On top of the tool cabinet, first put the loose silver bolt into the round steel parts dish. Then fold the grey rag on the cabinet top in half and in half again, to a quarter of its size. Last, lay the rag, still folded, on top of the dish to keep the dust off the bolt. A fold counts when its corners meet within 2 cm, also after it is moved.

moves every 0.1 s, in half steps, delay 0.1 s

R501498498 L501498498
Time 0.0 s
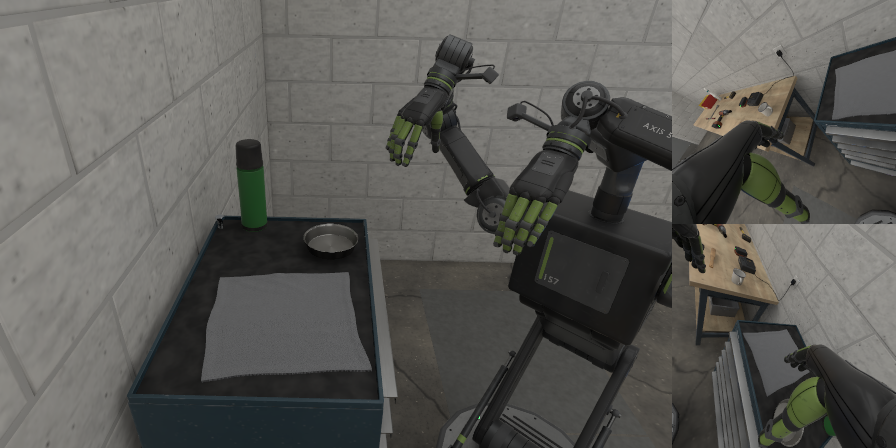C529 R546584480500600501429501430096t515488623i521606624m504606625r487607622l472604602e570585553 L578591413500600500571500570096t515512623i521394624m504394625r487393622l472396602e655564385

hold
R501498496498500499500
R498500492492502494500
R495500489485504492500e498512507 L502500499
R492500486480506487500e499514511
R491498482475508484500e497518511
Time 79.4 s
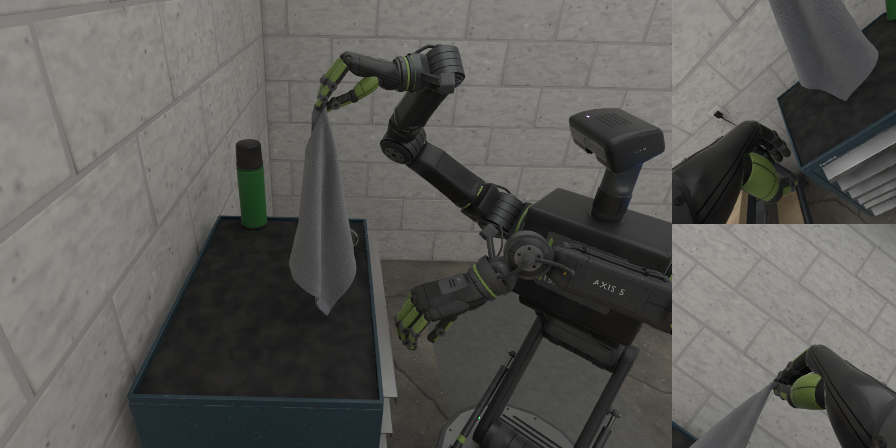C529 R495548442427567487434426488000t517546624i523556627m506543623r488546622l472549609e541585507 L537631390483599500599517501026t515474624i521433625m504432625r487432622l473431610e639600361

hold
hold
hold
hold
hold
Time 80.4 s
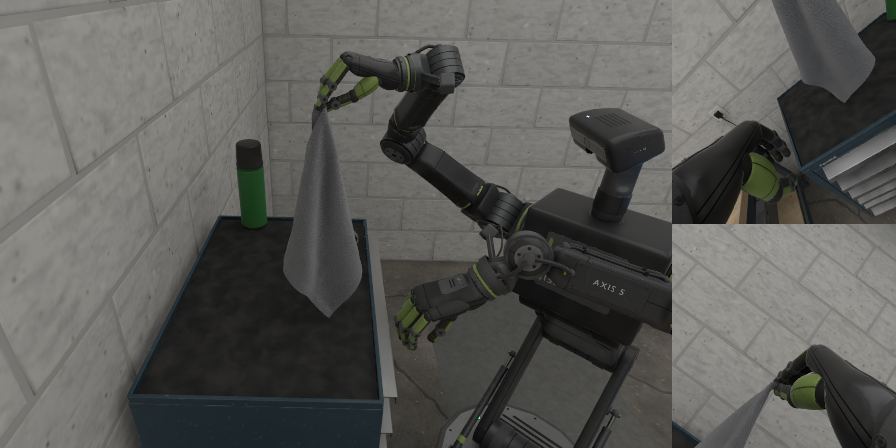C529 R495548442427567487434426488000t517546624i523556627m506543623r488546622l472549609e541585507 L537631390483599500599517501026t515474624i521433625m504432625r487432622l473431610e639600361

hold
hold
hold
hold
hold
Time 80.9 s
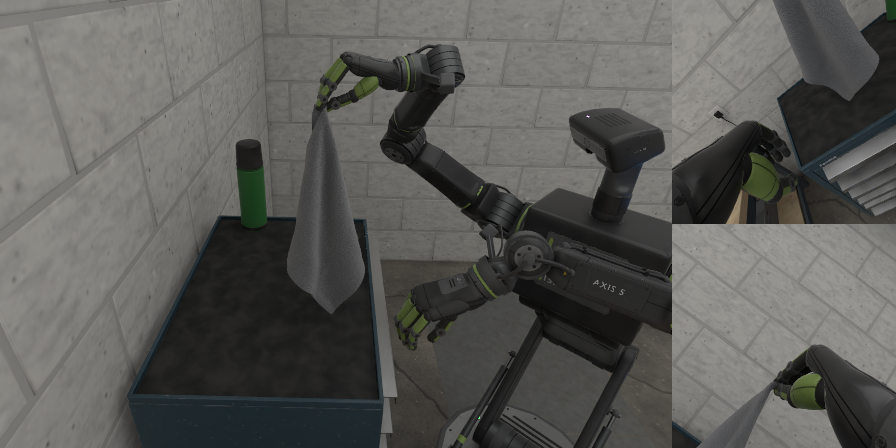C529 R495548442427567487434426488000t517546624i523556627m506543623r488546622l472549609e541585507 L537631390483599500599517501026t515474624i521433625m504432625r487432622l473431610e639600361

hold
hold
hold
hold
hold
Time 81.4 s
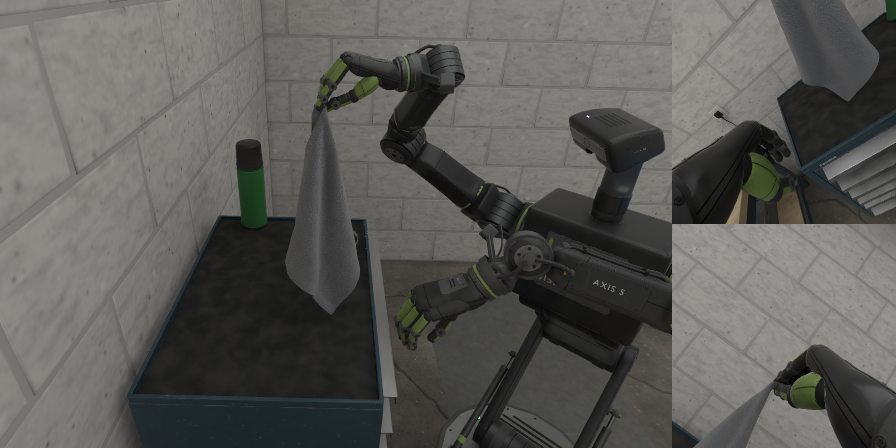C529 R495548442427567487434426488000t517546624i523556627m506543623r488546622l472549609e541585507 L537631390483599500599517501026t515474624i521433625m504432625r487432622l473431610e639600361

hold
hold
hold
hold
hold
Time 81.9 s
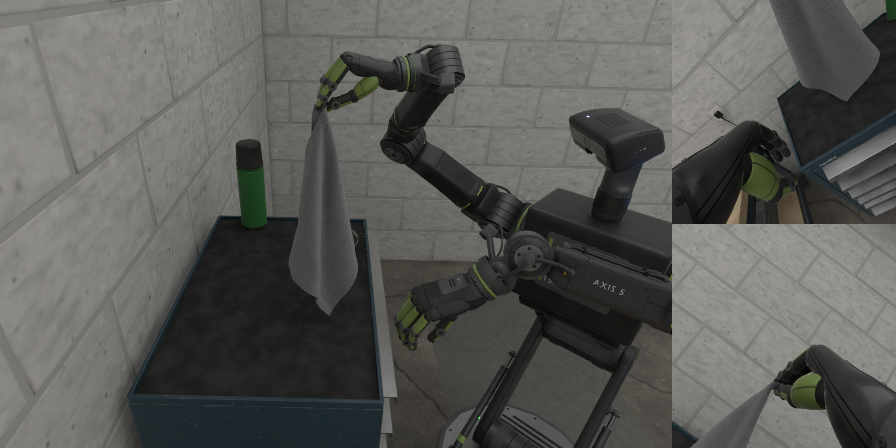C529 R495548442427567487434426488000t517546624i523556627m506543623r488546622l472549609e541585507 L537631390483599500599517501026t515474624i521433625m504432625r487432622l473431610e639600361

hold
hold
hold
hold
hold
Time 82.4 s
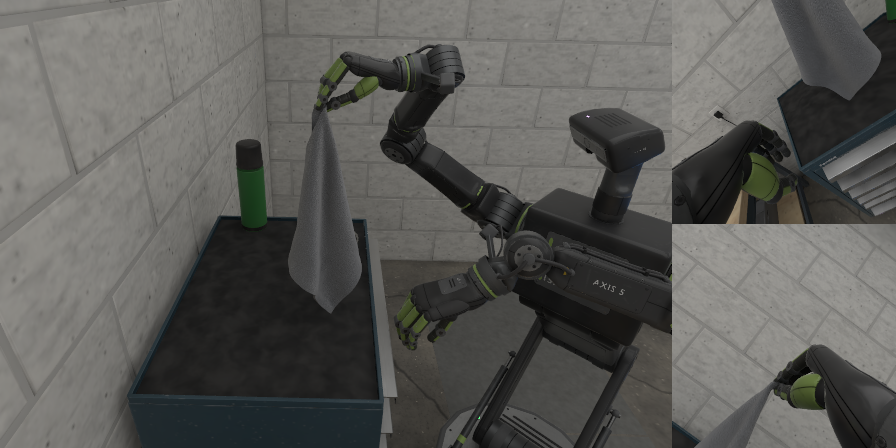C529 R495548442427567487434426488000t517546624i523556627m506543623r488546622l472549609e541585507 L537631390483599500599517501026t515474624i521433625m504432625r487432622l473431610e639600361

hold
hold
hold
hold
hold
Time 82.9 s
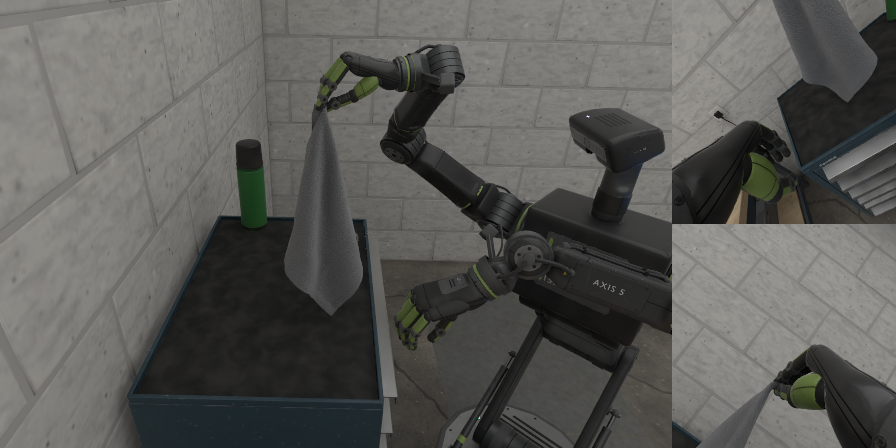C529 R495548442427567487434426488000t517546624i523556627m506543623r488546622l472549609e541585507 L537631390483599500599517501026t515474624i521433625m504432625r487432622l473431610e639600361

hold
hold
hold
hold
hold
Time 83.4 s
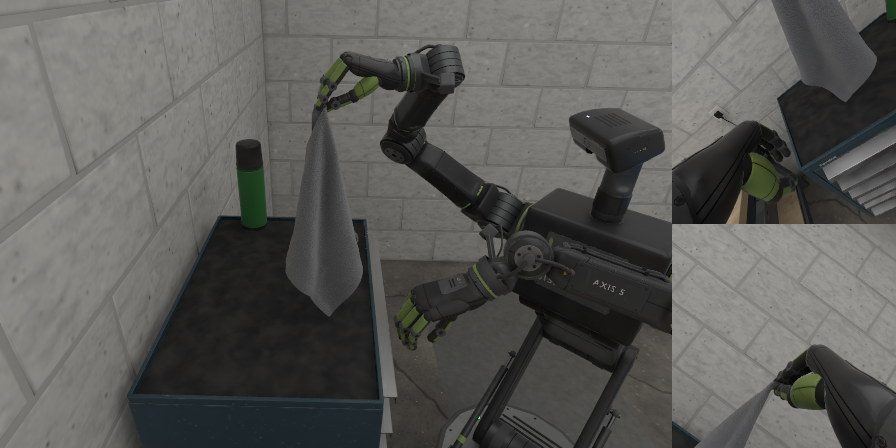C529 R495548442427567487434426488000t517546624i523556627m506543623r488546622l472549609e541585507 L537631390483599500599517501026t515474624i521433625m504432625r487432622l473431610e639600361

hold
hold
hold
hold
hold
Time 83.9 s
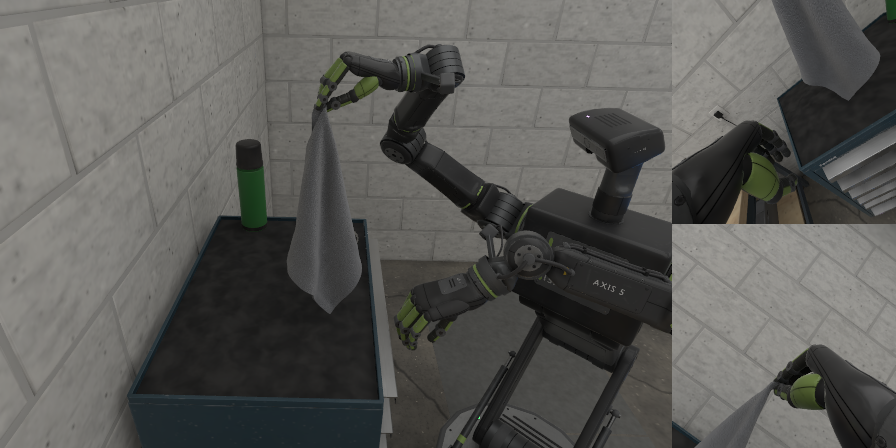C529 R495548442427567487434426488000t517546624i523556627m506543623r488546622l472549609e541585507 L537631390483599500599517501026t515474624i521433625m504432625r487432622l473431610e639600361

hold
hold
hold
hold
hold
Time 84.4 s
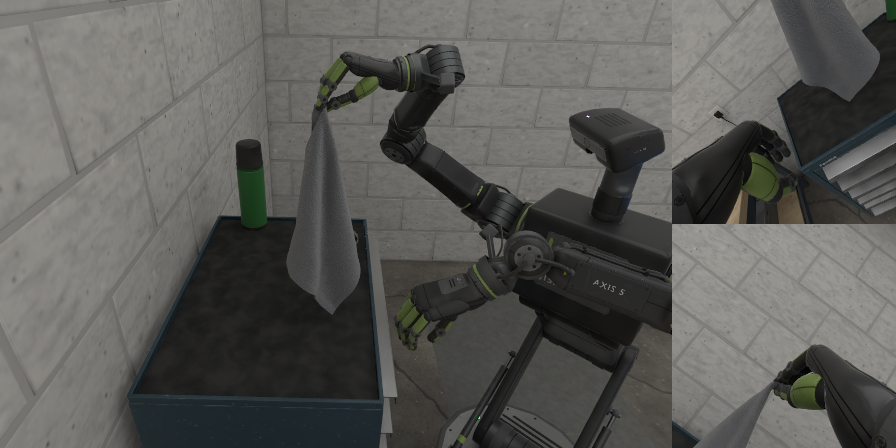C529 R495548442427567487434426488000t517546624i523556627m506543623r488546622l472549609e541585507 L537631390483599500599517501026t515474624i521433625m504432625r487432622l473431610e639600361

hold
hold
hold
hold
hold
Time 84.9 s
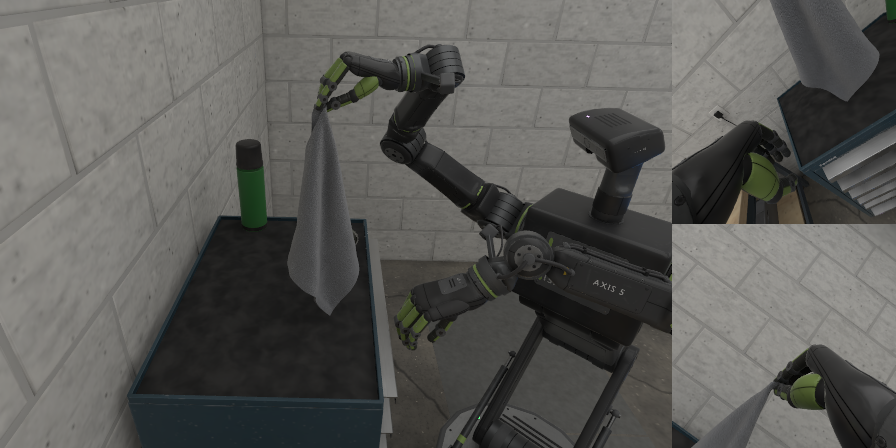C529 R495548442427567487434426488000t517546624i523556627m506543623r488546622l472549609e541585507 L537631390483599500599517501026t515474624i521433625m504432625r487432622l473431610e639600361

hold
hold
hold
hold
hold
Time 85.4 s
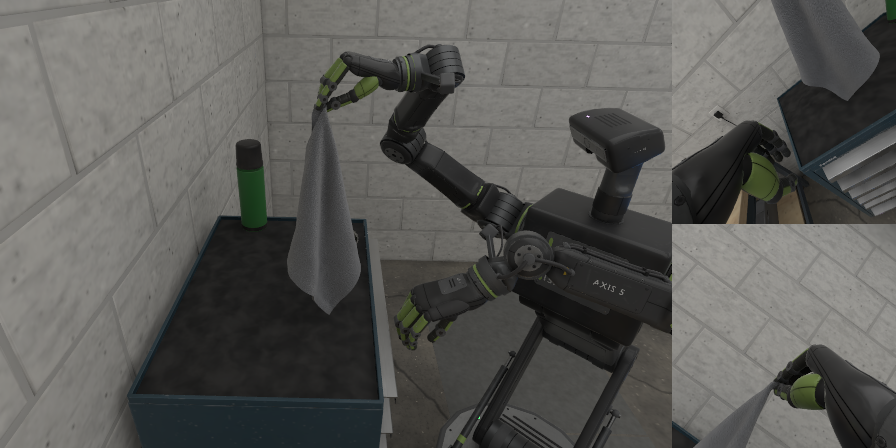C529 R495548442427567487434426488000t517546624i523556627m506543623r488546622l472549609e541585507 L537631390483599500599517501026t515474624i521433625m504432625r487432622l473431610e639600361

hold
hold
hold
hold
hold
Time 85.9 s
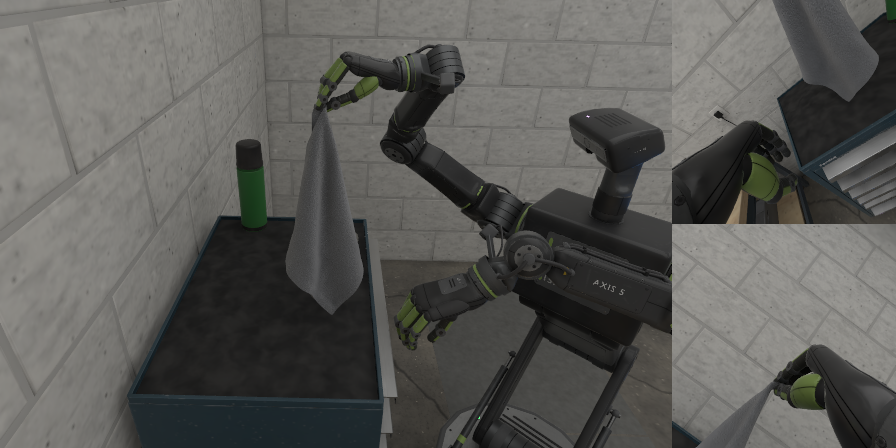C529 R495548442427567487434426488000t517546624i523556627m506543623r488546622l472549609e541585507 L537631390483599500599517501026t515474624i521433625m504432625r487432622l473431610e639600361

hold
R504494501500494500500 L496500507514494504500t500513500i500487500m500488500r500489500l500488500
R506490500498488501500 L489500513527490507500t500517500i500483500m500484500r500488500l501486500
R507488502498484501500 L485502515534490509500m500486500r500488500
R505488503501484502500 L485502515534490509500t500507500r500492500l500493499
R505490503501484502500 L485504515534488509500i500498500
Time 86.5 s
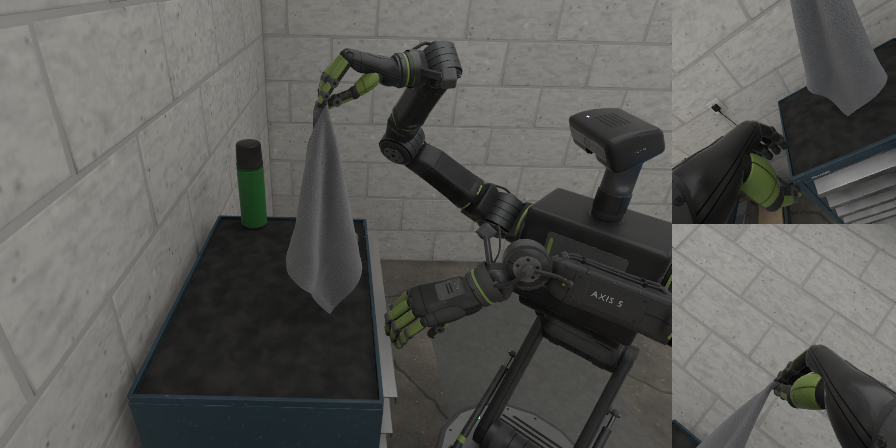C529 R496547442428567480435426483000t517546624i523556627m506543623r488546622l472549609e540586509 L534631393477596517597521511058t515489624i521417625m504417625r487419622l473417610e639604359

R506488500500484500500e501504516 L486502516534488509500
R506488500498484501500 L488502516534488509500
R507488502498486501500 L488504516534490509500l500499500
R507490502500486500500 L486504516534490509500e498524494
R505488503500484500500 L486504516534488509500
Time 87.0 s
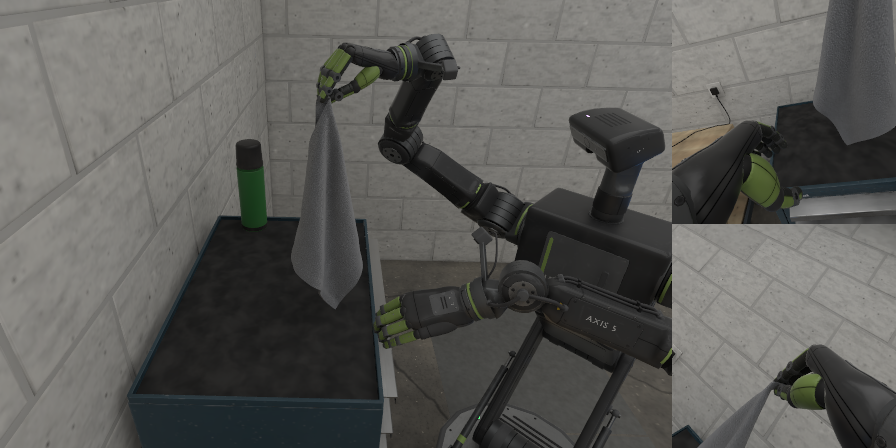C529 R496544442432567470439425474000t517546624i523556627m506543623r488546622l472549609e540588513 L529632399467584543593523528060t515491624i521416625m504416625r487416622l473413609e638611357

R505488503500484500500 L488504516534488509500
R505490503500486500500 L488504516534490509500
R506490500499486502500 L486504516534490509500
R506488500499484502500 L487504518534490509500
R506488500500484500500 L487504520534488509500
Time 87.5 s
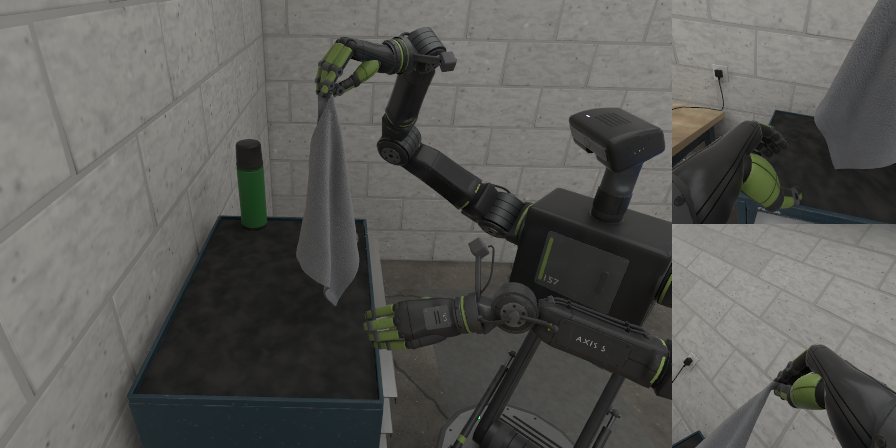C529 R497542442436566461443425466000t517546624i523556627m506543623r488546622l472549609e540589515 L524633404455564562588519544060t515491624i521416625m504416625r487416622l473413609e637619356

R505490503500484500500 L487506518533488507500e492538502
R506490500500484500500 L487506518533490507500e491546505
R504490501500486500500 L487504518534490509500e486558510
R506488500500486500500e501502502 L487506518534488509500e483570513
R507486502501484502500 L487504518534488509500e485574519
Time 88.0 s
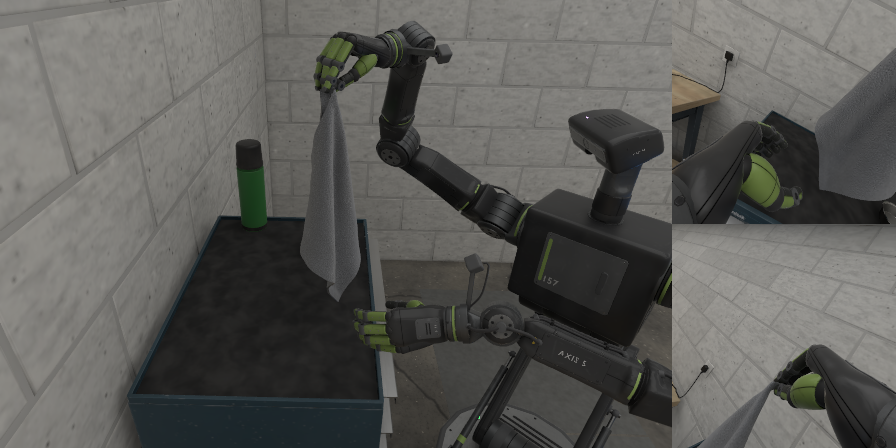C529 R497540442442567453448426458000t517546624i523556627m506543623r488546622l472549609e540591515 L519635409444539573582510557060t515491624i521416625m504416625r487416622l473413609e635631357

R507488502499484502500 L487502520534488509500
R502492501498486501500 L487508518531488508500
R504492501 L493500510521492507500
hold
hold
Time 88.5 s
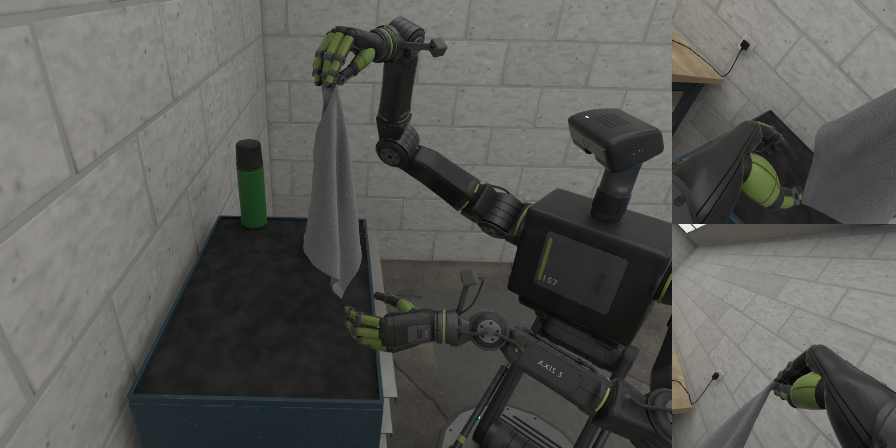C529 R498538442448566446454425453000t517546624i523556627m506543623r488546622l472549609e539591516 L515635413436517575576500565060t515491624i521416625m504416625r487416622l473413609e631650363

hold
hold
hold
R502498501
R504498501502498499500
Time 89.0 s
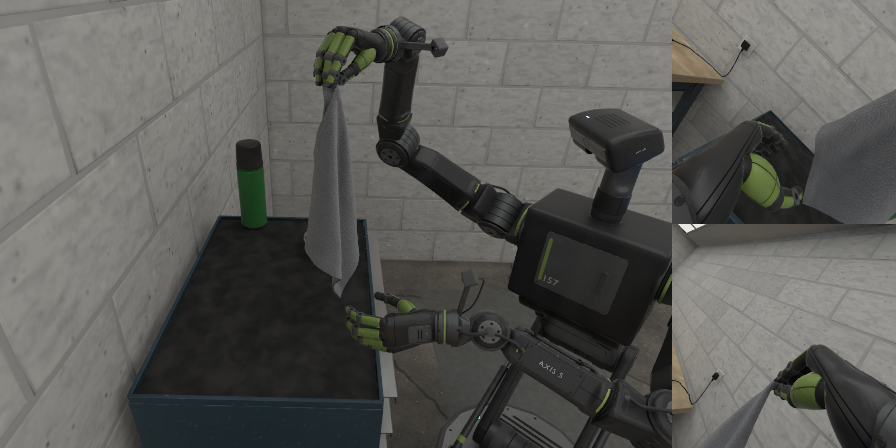C529 R498538442447566446454425453000t517546624i523556627m506543623r488546622l472549609e539591516 L515635413436517575576500565060t515491624i521416625m504416625r487416622l473413609e631650363

R504498501
R506496500500500500500
hold
hold
hold
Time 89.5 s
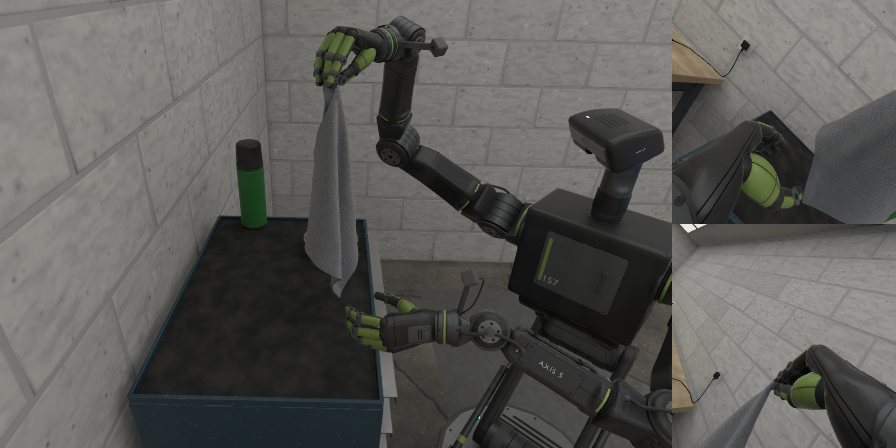C529 R498538442448567447454425452000t517546624i523556627m506543623r488546622l472549609e539591516 L515635413436517575576500565060t515491624i521416625m504416625r487416622l473413609e631650363

hold
hold
R504498499
hold
hold
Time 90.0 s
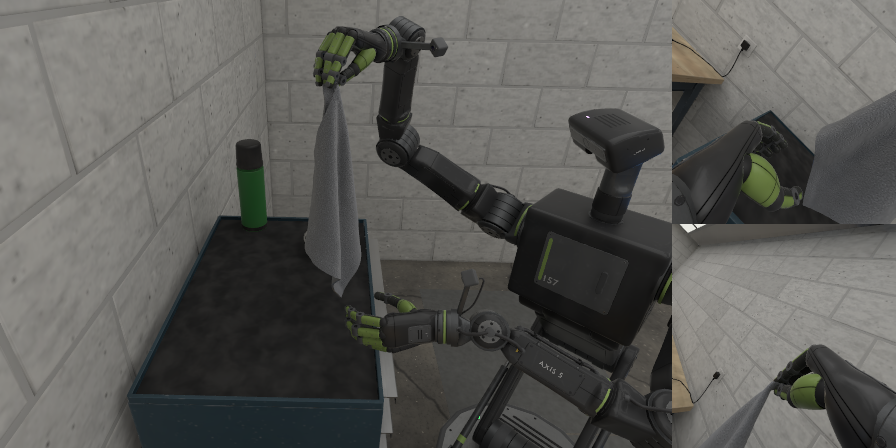C529 R498539442448567447453425452000t517546624i523556627m506543623r488546622l472549609e539591516 L515635413436517575576500565060t515491624i521416625m504416625r487416622l473413609e631650363

hold
hold
hold
hold
hold
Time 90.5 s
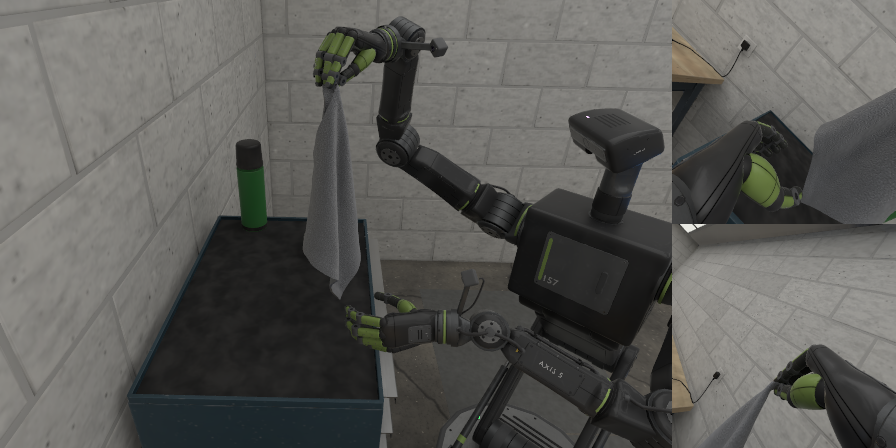C529 R498539442448567447453425452000t517546624i523556627m506543623r488546622l472549609e539591516 L515635413436517575576500565060t515491624i521416625m504416625r487416622l473413609e631650363

hold
hold
hold
hold
hold
hold
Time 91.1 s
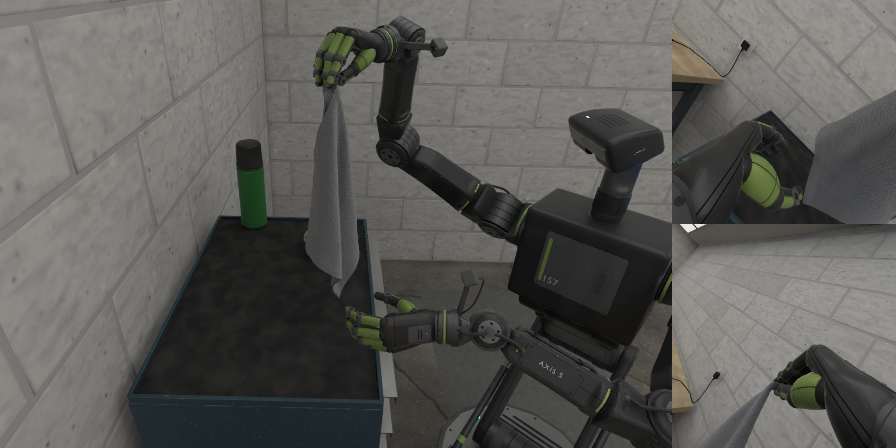C529 R498539442448567447453425452000t517546624i523556627m506543623r488546622l472549609e539591516 L515635413436517575576500565060t515491624i521416625m504416625r487416622l473413609e631650363

hold
hold
hold
hold
hold
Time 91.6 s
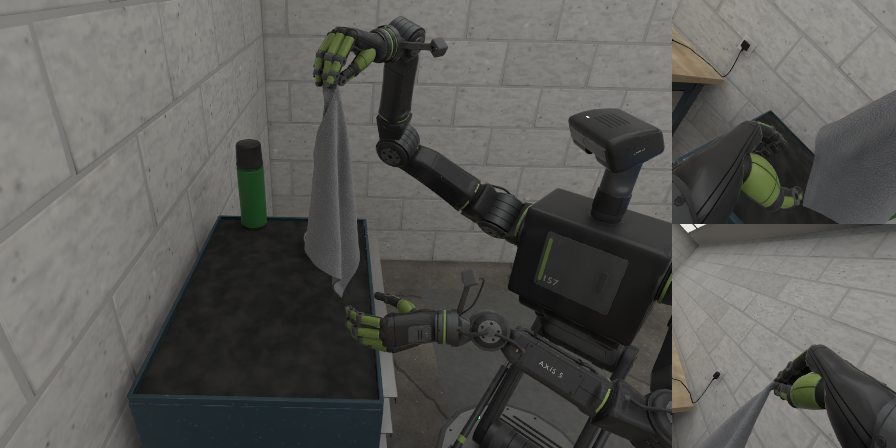C529 R498539442448567447454425452000t517546624i523556627m506543623r488546622l472549609e539591516 L515635413436517575576500565060t515491624i521416625m504416625r487416622l473413609e631650363

hold
hold
hold
hold
hold
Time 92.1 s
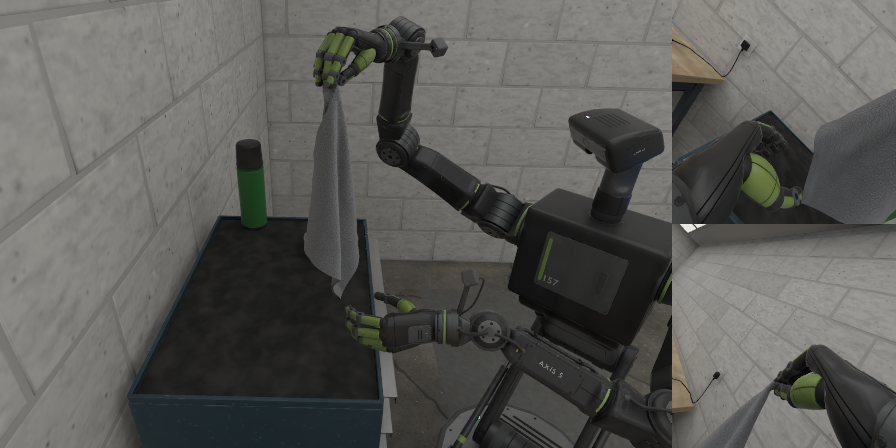C529 R498539442448567447454425452000t517546624i523556627m506543623r488546622l472549609e539591516 L515635413436517575576500565060t515491624i521416625m504416625r487416622l473413609e631650363

hold
hold
hold
hold
hold
hold
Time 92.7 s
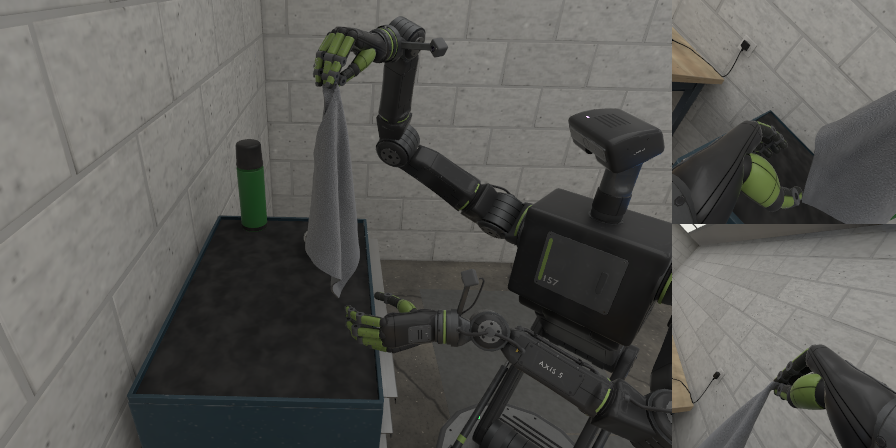C529 R498539442448567447454425452000t517546624i523556627m506543623r488546622l472549609e539591516 L515635413436517575576500565060t515491624i521416625m504416625r487416622l473413609e631650363

hold
hold
hold
hold
L485498513502510501500t500497500i500502500m500502500r500502500l500503500
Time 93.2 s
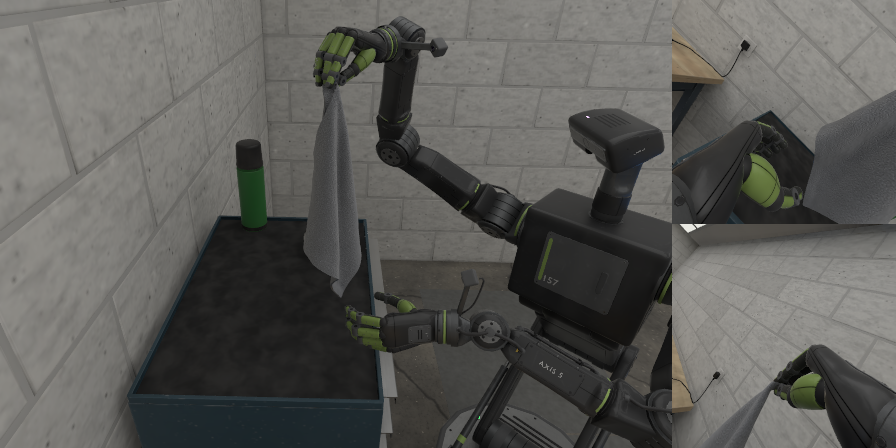C529 R498539442448567447454425452000t517546624i523556627m506543623r488546622l472549609e539591516 L515635413436517575576500565060t515491624i521416625m504416625r487416622l473413609e631650363

L468498526505520503500t500494500i500505500m500505500r500505500l500506500
L464498533507524504500i500505500
L466498533507522504500t500495500i500505500m500505500r500505500l500505500
L466496528507516504500t500496500i500505500m500505500r500505500l500505500
L469490523505510503500t500496500i500504500m500505500e457374554
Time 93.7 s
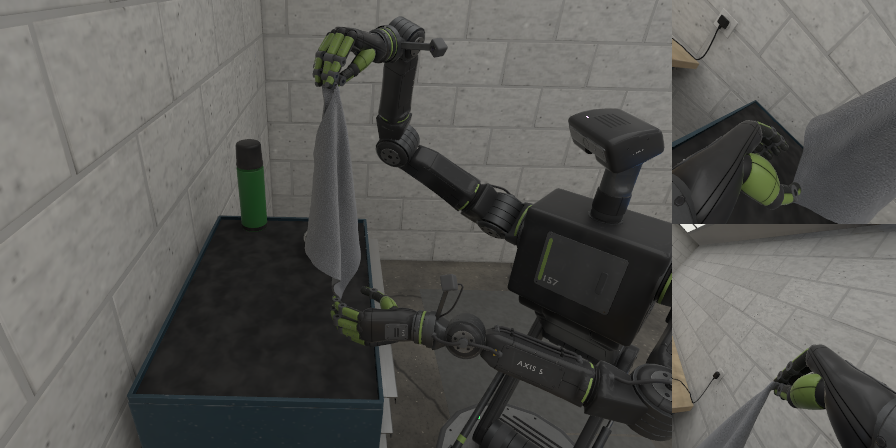C529 R498539442448567447453425452000t517546624i523556627m506543623r488546622l472549609e539591516 L507636420448512585585499552049t515485624i521421625m504421625r487421622l473419609e625637366

L476486526502506501500t500498500i500501500m500501500e467432551
R504496501 L483488536t500491499i500505499m500502499e476486538
L487490533t500499500i500502500m500501500e481504528
L491492526t500493499i500505500m500503500e482506524
L496494516t500503501i500498501m500500501e490504515
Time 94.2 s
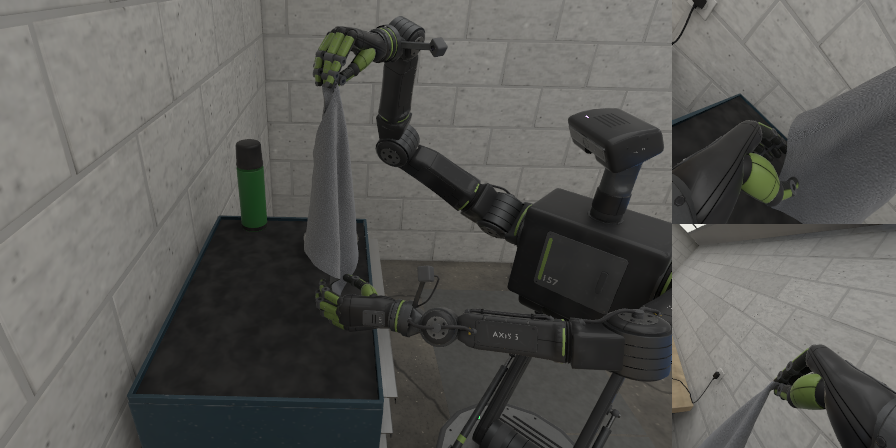C529 R498538442448567447454425452000t517546624i523556627m506543623r488546622l472549609e539591516 L500632428453509588588500547036t515478624i521427625m504426625r487425622l473423609e617621377

Li500498500e492504509
hold
Lt500502500
hold
hold
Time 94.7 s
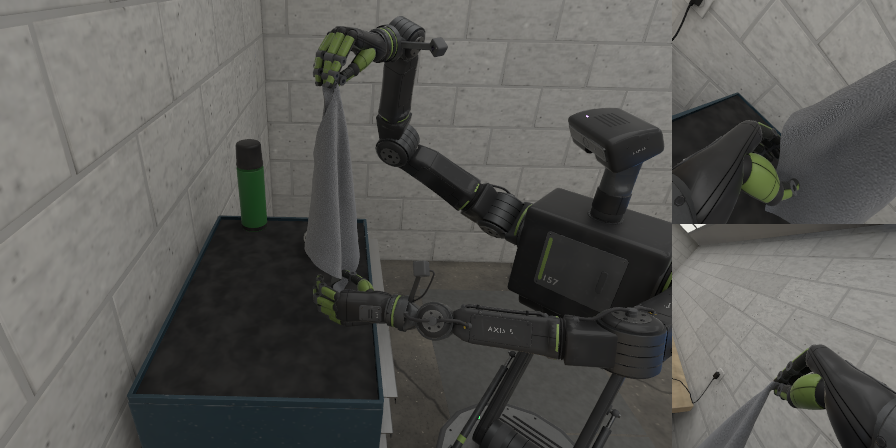C529 R498538442448567447454425452000t517546624i523556627m506543623r488546622l472549609e539591516 L499632430453509588588500548040t515480625i521426625m504426626r487425622l473423609e616621378

hold
L504496501
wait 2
L504498501t500495500i500505500m500506500r500506500l500505500
hold
Lt500495500i500505500m500506500r500506500l500505500
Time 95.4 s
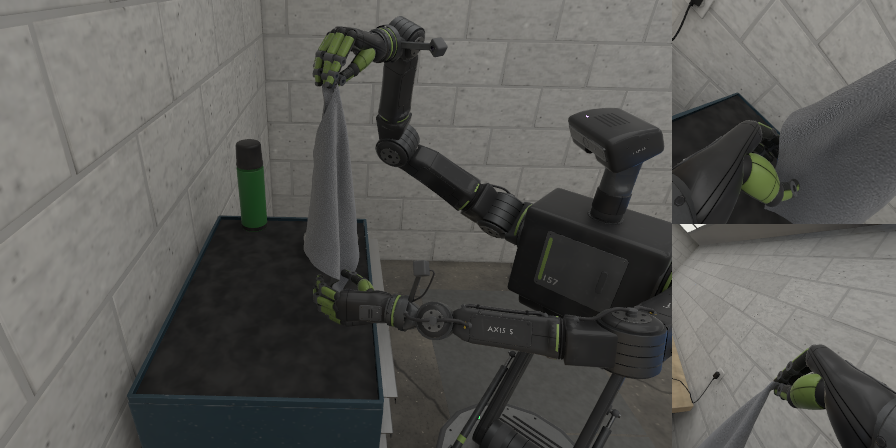C529 R498539442448567447453425452000t517546624i523556627m506543623r488546622l472549609e539591516 L499632430453509588588500548038t515480624i521427625m504427626r487426622l472424609e616621378

Lt500496500i500505500m500506500r500506500l500505500
Lt500496500i500505500m500506500r500506500l500505500
Lt500496500i500505500m500506500r500506499l500505500
Lt500495500i500505500m500506500r500506499l500505500
Lt500495500i500505500m500506500r500506500l500505500
